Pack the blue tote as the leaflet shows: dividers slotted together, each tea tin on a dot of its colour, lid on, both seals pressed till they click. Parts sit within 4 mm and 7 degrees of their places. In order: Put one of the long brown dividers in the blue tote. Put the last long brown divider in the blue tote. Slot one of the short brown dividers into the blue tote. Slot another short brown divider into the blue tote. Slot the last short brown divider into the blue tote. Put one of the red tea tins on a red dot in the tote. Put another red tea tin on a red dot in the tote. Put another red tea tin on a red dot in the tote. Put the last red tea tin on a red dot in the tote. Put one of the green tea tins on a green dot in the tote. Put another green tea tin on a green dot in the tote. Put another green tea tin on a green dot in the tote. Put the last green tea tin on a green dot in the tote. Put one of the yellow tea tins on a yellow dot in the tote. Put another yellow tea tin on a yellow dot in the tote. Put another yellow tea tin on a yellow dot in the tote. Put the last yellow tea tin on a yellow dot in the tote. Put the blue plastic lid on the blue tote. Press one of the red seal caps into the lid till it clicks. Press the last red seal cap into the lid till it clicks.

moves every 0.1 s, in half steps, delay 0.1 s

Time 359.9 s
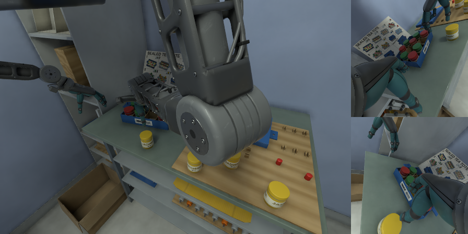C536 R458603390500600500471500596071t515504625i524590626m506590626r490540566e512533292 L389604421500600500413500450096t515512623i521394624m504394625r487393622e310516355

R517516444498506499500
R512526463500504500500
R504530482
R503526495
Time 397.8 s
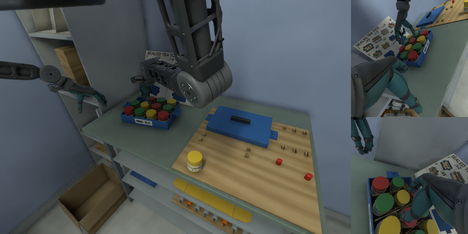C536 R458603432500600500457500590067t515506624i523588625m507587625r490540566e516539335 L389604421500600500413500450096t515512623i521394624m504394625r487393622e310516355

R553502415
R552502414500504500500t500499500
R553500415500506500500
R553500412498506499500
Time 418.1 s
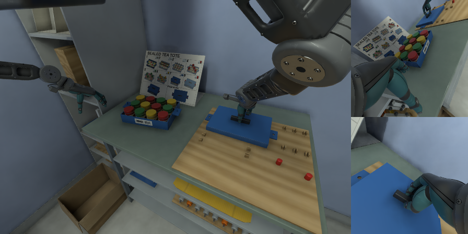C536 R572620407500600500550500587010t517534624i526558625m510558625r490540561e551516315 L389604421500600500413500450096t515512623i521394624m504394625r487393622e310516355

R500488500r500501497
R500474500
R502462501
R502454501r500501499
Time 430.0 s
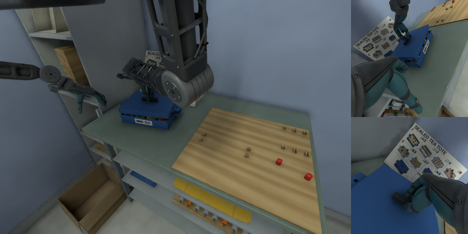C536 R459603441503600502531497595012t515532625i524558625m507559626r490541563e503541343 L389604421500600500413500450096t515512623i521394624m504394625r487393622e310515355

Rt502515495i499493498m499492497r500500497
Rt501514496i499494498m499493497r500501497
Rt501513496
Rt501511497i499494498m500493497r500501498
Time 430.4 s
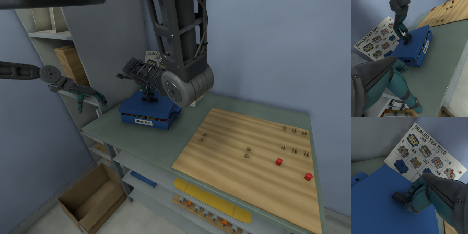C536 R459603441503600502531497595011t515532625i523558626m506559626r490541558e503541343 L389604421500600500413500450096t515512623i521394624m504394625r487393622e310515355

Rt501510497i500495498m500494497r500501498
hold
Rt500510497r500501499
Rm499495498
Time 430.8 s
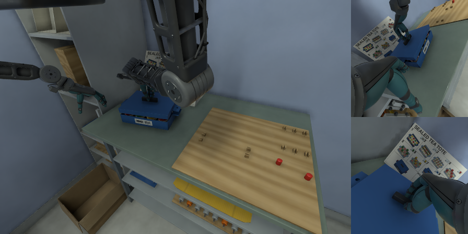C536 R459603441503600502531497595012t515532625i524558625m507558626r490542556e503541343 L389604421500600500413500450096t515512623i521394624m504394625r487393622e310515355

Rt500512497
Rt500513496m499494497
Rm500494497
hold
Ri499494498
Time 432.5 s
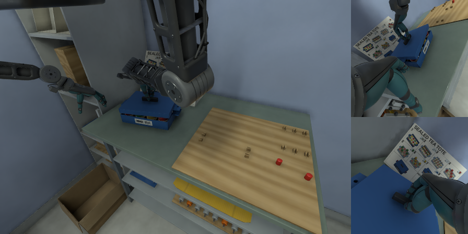C536 R459603441503600502531497595011t514533625i523558626m507559626r490543556e503541343 L389604421500600500413500450096t515512623i521394624m504394625r487393622e310515355

Rt502521493i499490497
R499496502t502520493i499491497
R497498501500502500500t502519493m500490495
Rt501518494
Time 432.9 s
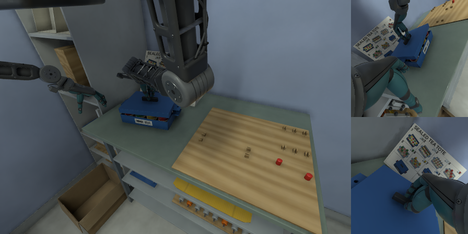C536 R459602441503600502531497595011t514533625i524558626m506559626r490543556e503541343 L389604421500600500413500450096t515512623i521394624m504394625r487393622e310515355

Rt501517494
R499498502500502500500i498492497m499491496
hold
R499496502500502500500
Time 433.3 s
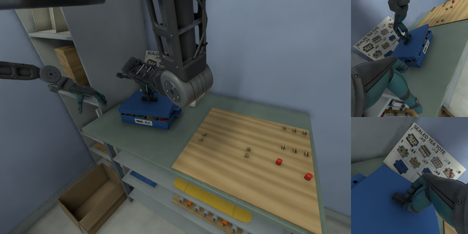C536 R459602441503600502533497594011t514532624i524557626m507559626r490543556e502541343 L389604421500600500413500450096t515512623i521394624m504394625r487393622e310515355

R499498502500502500500
R499498502t502519494
R499498502500502500500
hold
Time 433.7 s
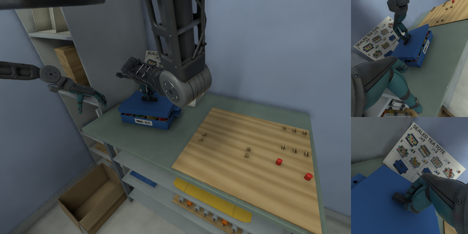C536 R458602441503600502534497594011t514532624i523557626m507559626r490543556e502541343 L389604421500600500413500450096t515512623i521394624m504394625r487393622e310515355

hold
hold
hold
hold
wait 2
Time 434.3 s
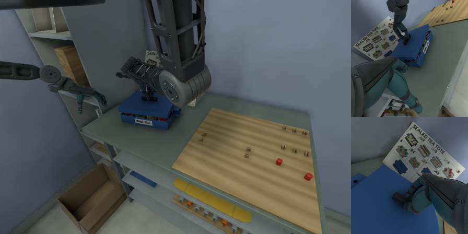C536 R458602441503600502535497594011t514532624i523558626m507559626r490543556e502541343 L389604421500600500413500450096t515512623i521394624m504394625r487393622e310515355

hold
R500500500
hold
R501500498
R503500499
R502500501
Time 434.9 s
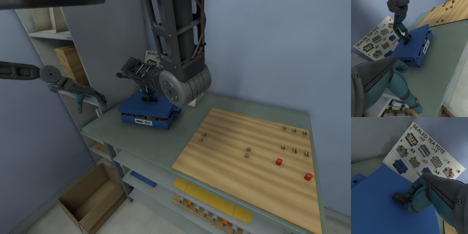C536 R459603441503600502534497594011t514532624i523558626m507559626r490543556e502541343 L389604421500600500413500450096t515512623i521394624m504394625r487393622e310515355

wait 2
R500498500
hold
R499498497
hold
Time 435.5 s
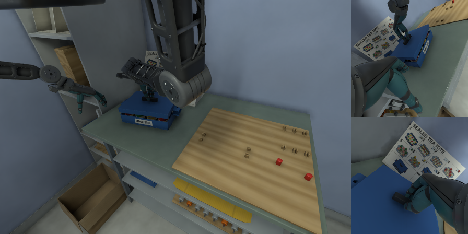C536 R459603441503600502535497594011t514532624i523558626m507559626r490543556e502541343 L389604421500600500413500450096t515512623i521394624m504394625r487393622e310515355

R499498497
hold
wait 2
R500498500
R500498500502500501500
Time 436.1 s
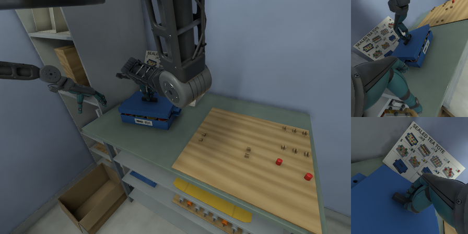C536 R459603440503600502535497594011t514532624i523558626m507559626r490543556e502541343 L389604421500600500413500450096t515512623i521394624m504394625r487393622e310515355

R500500500
R500500500501502503500
R500500500
R500502500501500503500
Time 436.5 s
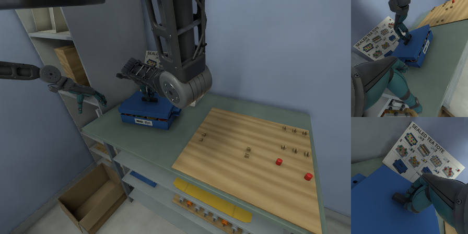C536 R459603440502600503535497593011t514532624i523558626m507559626r490543556e502541342 L389604421500600500413500450096t515512623i521394624m504394625r487393622e310515355

hold
hold
hold
hold
R500502500502502501500
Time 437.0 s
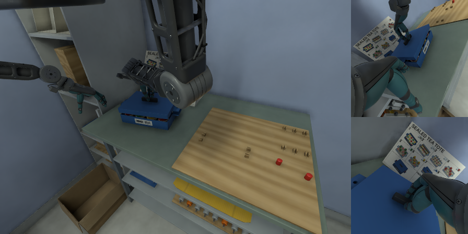C536 R459603440501600503535497594011t514532624i523558626m507559626r490543556e502541342 L389604421500600500413500450096t515512623i521394624m504394625r487393622e310515355

hold
R502502501
R502502501500502500500
hold
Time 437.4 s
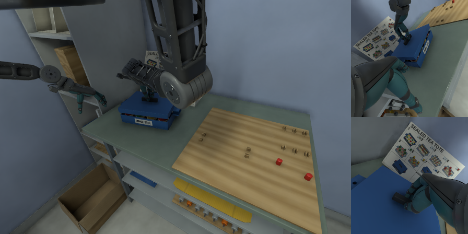C536 R459603440501600504536496593011t514532624i523557626m507559626r490543556e502541342 L389604421500600500413500450096t515512623i521394624m504394625r487393622e310515355

R502502501
R501502503500502500500
hold
R501502503501502498500
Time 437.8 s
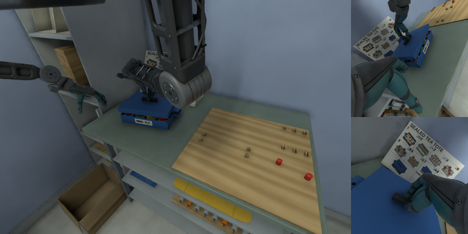C536 R459603441500600503537497593011t513532624i523557626m507559626r490543556e502541342 L389604421500600500413500450096t515512623i521394624m504394625r487393622e310515355

Rt503518494i498491497m499490495
hold
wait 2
R500500500
hold
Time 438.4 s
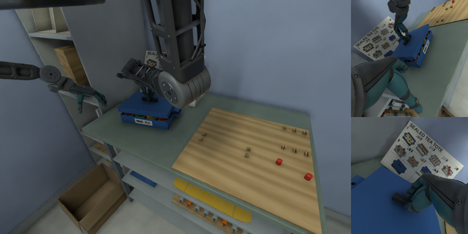C536 R459603441501600504538496592011t514532624i523557626m507559626r490543556e501541342 L389604421500600500413500450096t515512623i521394624m504394625r487393622e310515355

R499498502e504498506
R499496502499502497500
hold
R499494502499500497500
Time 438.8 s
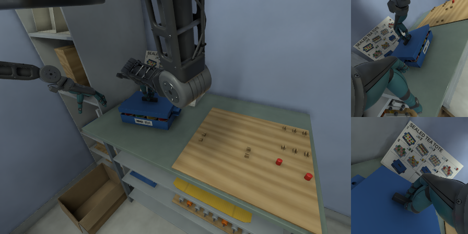C536 R459603441502600503539496592011t514532624i523557626m507559626r490543556e501541343 L389604421500600500413500450096t515512623i521394624m504394625r487393622e310515355

R500494500
R500494500
hold
hold
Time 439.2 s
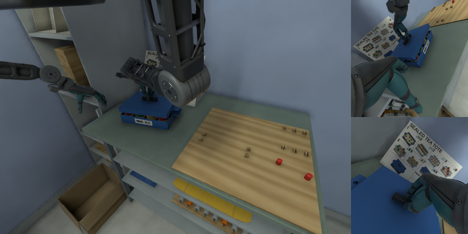C536 R459602441503600503538496592011t514532624i523558626m507559626r490543556e501541343 L389604421500600500413500450096t515512623i521394624m504394625r487393622e310515355

hold
hold
hold
hold
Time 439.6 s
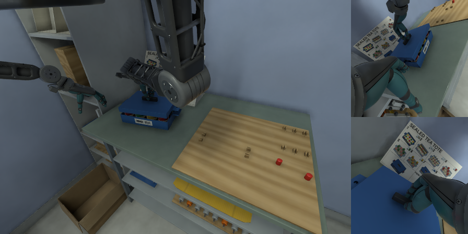C536 R459602441503600503538496592011t514532624i523558626m507559626r490543556e501541343 L389604421500600500413500450096t515512623i521394624m504394625r487393622e310515355

hold
hold
hold
hold
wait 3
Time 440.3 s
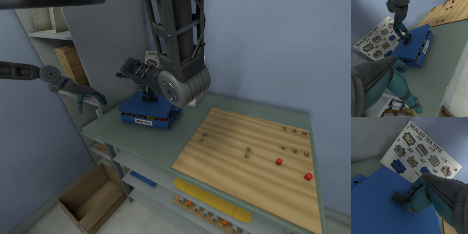C536 R459602441503600503538496592011t514532624i523558626m507559626r490543556e501541343 L389604421500600500413500450096t515512623i521394624m504394625r487393622e310515355

hold
hold
R499498502
R499500502
R499500502502498501500
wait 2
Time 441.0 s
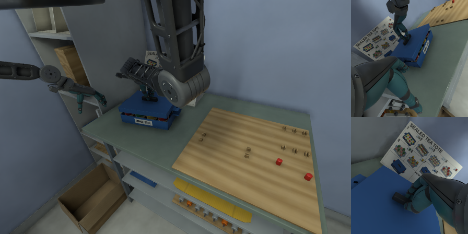C536 R459603441503600504538495593011t514532624i523558626m507559626r490543556e502541343 L389604421500600500413500450096t515512623i521394624m504394625r487393622e310515355

R500500500
hold
R500500500
R500500500
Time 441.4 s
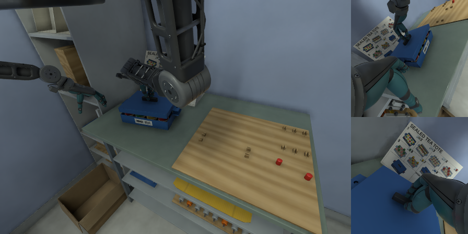C536 R459603441503600504538495593011t514532624i523558626m507559626r490543556e501541343 L389604421500600500413500450096t515512623i521394624m504394625r487393622e310515355

R500502500502500501500
R500502500
R500504500
hold
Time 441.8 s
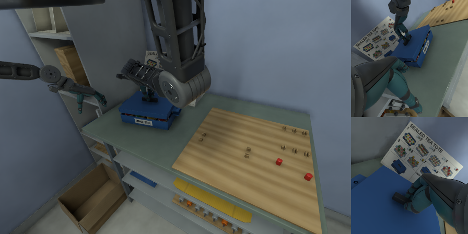C536 R459604441503600504538495593011t514532624i523558626m507559626r490543556e501541343 L389604421500600500413500450096t515512623i521394624m504394625r487393622e310515355

R500502500
R502502501501500503500
R502502501
hold
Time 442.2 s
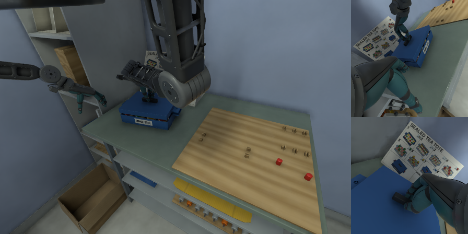C536 R459605441501600505538495593011t514532624i523558626m507559626r490543556e502541342 L389604421500600500413500450096t515512623i521394624m504394625r487393622e310515355

R500500500
hold
hold
R500496500
hold
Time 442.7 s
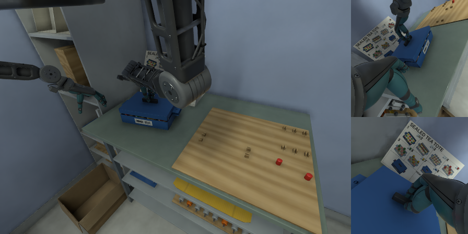C536 R459605441501600505538495593011t514532624i523558626m507559626r490543556e502541342 L389604421500600500413500450096t515512623i521394624m504394625r487393622e310515355

hold
hold
R499500502
R499502502
R499502502
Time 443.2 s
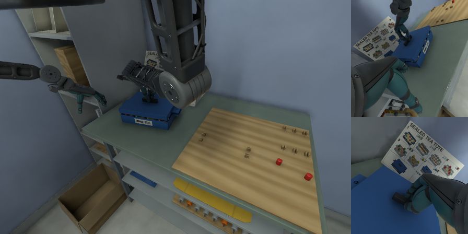C536 R459605441501600505538495592011t514532624i523558626m507559626r490543556e502541342 L389604421500600500413500450096t515512623i521394624m504394625r487393622e310515355

R500504500
R500506500
R500506500
R500504500
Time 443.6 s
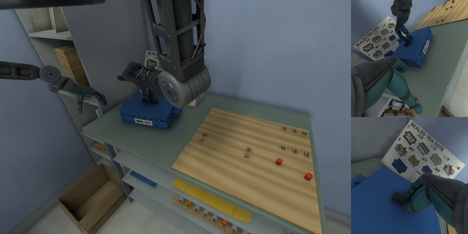C536 R459606441501600505538495593011t514532624i523558626m507559626r490543556e501541342 L389604421500600500413500450096t515512623i521394624m504394625r487393622e310515355

R500504500
R500504500501500498500
hold
R500504500500500500500
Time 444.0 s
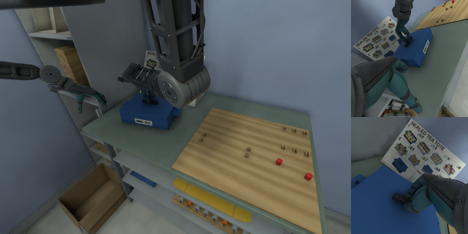C536 R459607441502600505538494592011t514532624i523557626m507558626r490543556e501541342 L389604421500600500413500450096t515512623i521394624m504394625r487393622e310515355

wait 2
R500500500t503519494
Rt502515496i499493498m499493497
R500500500t501505499i500498499m500497499
Rt500499500i500501500m500501500
Rt500497500i500503500m500503500
Rt500495500i500505500m500505500
Rt501490499i500512499m500511499r500498504
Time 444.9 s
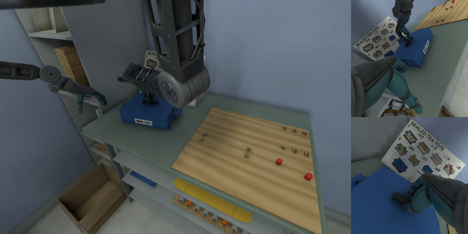C536 R459607441502600505538495592015t514530625i523559626m507560626r490543556e501541342 L389604421500600500413500450096t515512623i521394624m504394625r487393622e310515355

Rt501494499i500510499m499509499r500497506
Rt501498500i500506500m499505500r500497507
Rm499501500r500499506
hold
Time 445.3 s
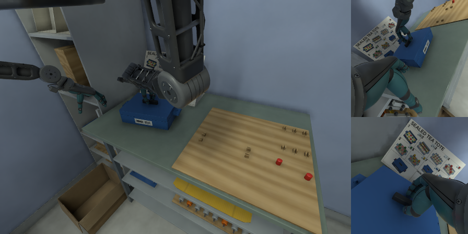C536 R459607441502600505538495592032t515523624i523570625m507570625r490540563e501541342 L389604421500600500413500450096t515512623i521394624m504394625r487393622e310515355

Ri501499500
Rr500501501
hold
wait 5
R501486498
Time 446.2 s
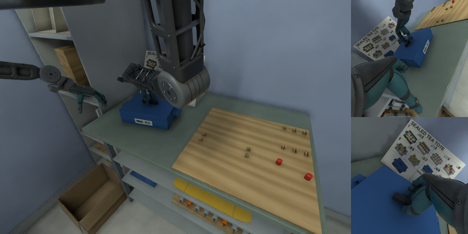C536 R459607441502600505538495592031t515524625i524569626m506570625r490541566e501541342 L389604421500600500413500450096t515512623i521394624m504394625r487393622e310515355

R504472497
R516466490
R532468480t500499500i500501500m500501500
R556482468497502501500e553496466
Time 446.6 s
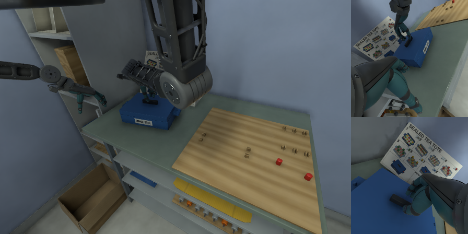C536 R460602440502600505538494592031t515524625i524569626m506570625r490541566e503541341 L389604421500600500413500450096t515512623i521394624m504394625r487393622e310515355

R575496457i500502500m500501500
R585504451497502501500
R587506447t500499500m500501500
R588506448497502501500e570476445
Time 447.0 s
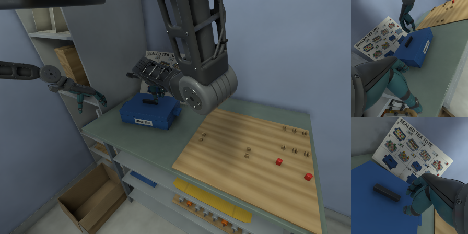C536 R477600430501600504539496592033t515523625i524571626m506571625r490541566e519538328 L389604421500600500413500450096t515512623i521394624m504394625r487393622e310515355

R593504448497504501500t500498500i500501500m500502500
R593502448m500501500
R589504446498502499500i500502500m500501500e565458450
R588504448497504501500m500501500
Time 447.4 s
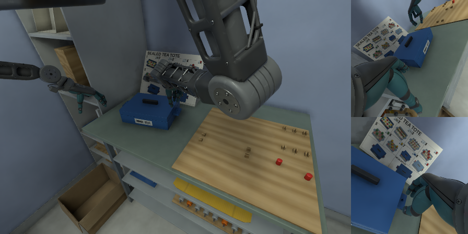C536 R497601419501600502541497591036t515522625i524572626m506572625r490541566e533531316 L389604421500600500413500450096t515512623i521394624m504394625r487393622e310515355

R590504449t500498500
R588504448497502501500m500501500
R588504448i500501500m500501500
R588504450497502501500m500501500e554438469
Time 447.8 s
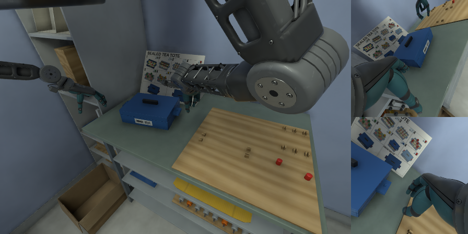C536 R516602407500600501542499591039t515520625i524573626m506573625r490541566e545520307 L389604421500600500413500450096t515512623i521394624m504394625r487393622e310515355

R587506445t500499500i500502500m500502500
R586508440498504499500
R581510435t500498500i500502500m500502500
R579512434500502500500
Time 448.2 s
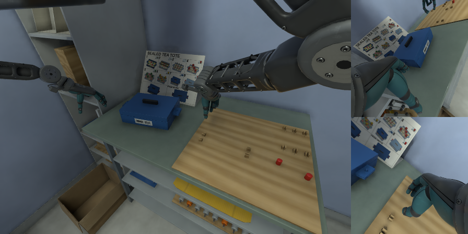C536 R534603395500600500544500590041t514519625i524575626m506575625r490541566e555506300 L389604421500600500413500450096t515512623i521394624m504394625r487393622e310515355

R581512435500502500500t501498500i500502500m500501500e530436479
R579512434500504500500m500501500
R580510433t500498500m500501500
R579512432500502500500m500501500
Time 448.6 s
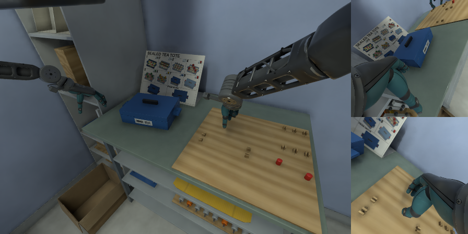C536 R551606381500600500546500589045t515517625i524577626m507577625r490541566e560493296 L389604421500600500413500450096t515512623i521394624m504394625r487393622e310515355

R582512434500502500500t500498500i500501500m500502500
R581510435e505468485
R579510434500502500500t500498500i500502500m500502500
R579510434500504500500
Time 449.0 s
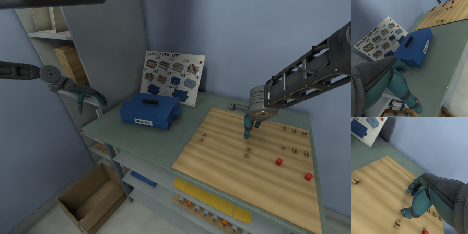C536 R569608367499600500547500588048t515515625i524578626m507579625r490541566e561486291 L389604421500600500413500450096t515512623i521394624m504394625r487393622e310515355

R578512434t500498500i499502500m500501500
R574512436
R569512443499502497500i500501500
R550526458
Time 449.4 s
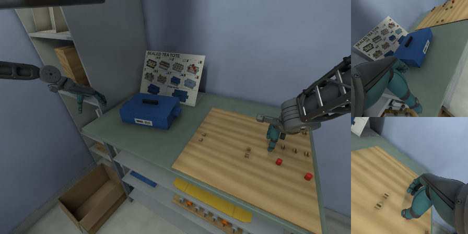C536 R583610355499600500548500588051t515514625i523580626m507580625r490541566e557487285 L389604421500600500413500450096t515512623i521394624m504394625r487393622e310515355

R530540475500502500500
R511540492
R503532499
R500518500
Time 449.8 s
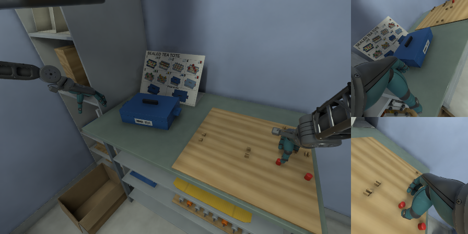C536 R591618348499600500549501587052t515513625i524580626m507580625r490541566e550498283 L389604421500600500413500450096t515512623i521394624m504394625r487393622e310515355

hold
R500500500
hold
Rt500501500i500499500m500499500
